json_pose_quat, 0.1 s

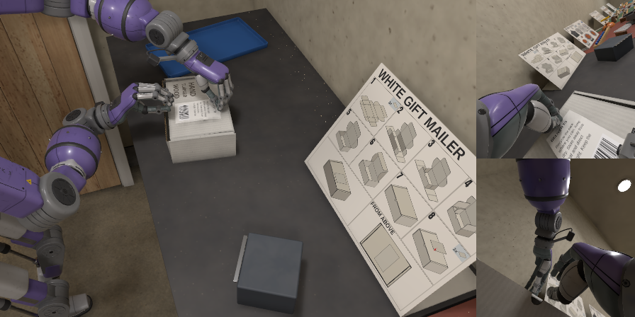R 505 57 936, 93 -22 -29, 28 -8 96, 21, tips 14 29 124, 21 64 125, 4 65 126, -13 65 121. L 628 31 913, 11 -17 -98, -74 64 -19, 0, tips 16 -50 122, 22 -54 126, 6 -49 124, -13 -51 122. Base. Camera 391 -768 1615, 23 64 -74, 94 -35 0
{"right": {"position": [0.505, 0.057, 0.936], "rotation": [0.464, 0.636, 0.492, 0.371], "gripper": 0.021, "thumb": [0.014, 0.029, 0.124], "index": [0.021, 0.064, 0.125], "middle": [0.004, 0.065, 0.126], "ring": [-0.013, 0.065, 0.121]}, "left": {"position": [0.628, 0.031, 0.913], "rotation": [0.014, -0.411, 0.906, -0.100], "gripper": 0.000, "thumb": [0.016, -0.050, 0.122], "index": [0.022, -0.054, 0.126], "middle": [0.006, -0.049, 0.124], "ring": [-0.013, -0.051, 0.122]}, "base": [0.000, 0.000, 0.000]}

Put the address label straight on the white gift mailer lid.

{"right": {"position": [0.477, 0.059, 0.944], "rotation": [0.464, 0.635, 0.493, 0.370], "thumb": [0.015, 0.029, 0.124], "middle": [0.004, 0.064, 0.126]}, "left": {"position": [0.622, 0.033, 0.901], "rotation": [0.006, -0.412, 0.906, -0.093], "thumb": [0.021, -0.085, 0.098], "index": [0.019, -0.029, 0.112], "middle": [0.005, -0.038, 0.118]}}
